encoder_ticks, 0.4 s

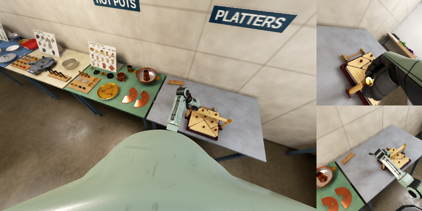R joints 20 19 87 -35 -92 65, 574 -294 998, -1 0 -100, -1 -100 0, 34, tips 19 30 149, 31 82 150, 8 83 150, -13 48 80. Torso joints 826. Base. Camera 99 -1 1792, 54 -1 -84, -1 -100 0
2273,2266,3039,1655,999,2784,34,19,30,149,31,82,150,8,83,150,-13,48,80,826,0,0,2048

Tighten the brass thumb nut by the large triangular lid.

2342,2188,3150,1828,1167,2406,34,19,30,149,31,82,150,9,83,150,-13,48,80,826,0,0,2048
